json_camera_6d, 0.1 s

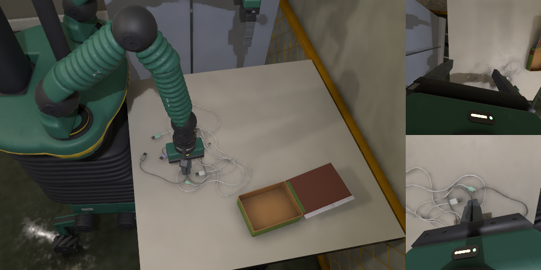R -56 117 1179, -2 59 81, -97 18 -15, 3. L 132 -331 1116, -2 59 81, 6 81 -58, 110. Base. Camera 1809, 2 -59 -81
{"right": {"position": [-0.056, 0.117, 1.179], "rotation": [0.235, 0.789, -0.567, -0.972, 0.181, -0.151], "gripper": 0.003}, "left": {"position": [0.132, -0.331, 1.116], "rotation": [0.998, -0.034, 0.048, 0.056, 0.809, -0.585], "gripper": 0.110}, "base": [0.000, 0.000, 0.000]}

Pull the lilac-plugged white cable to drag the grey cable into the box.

{"right": {"position": [-0.054, 0.109, 1.163], "rotation": [0.235, 0.789, -0.568, -0.972, 0.181, -0.150], "gripper": 0.000}, "left": {"position": [0.132, -0.331, 1.116], "rotation": [0.998, -0.034, 0.048, 0.056, 0.809, -0.585], "gripper": 0.110}, "base": [0.000, 0.000, 0.000]}
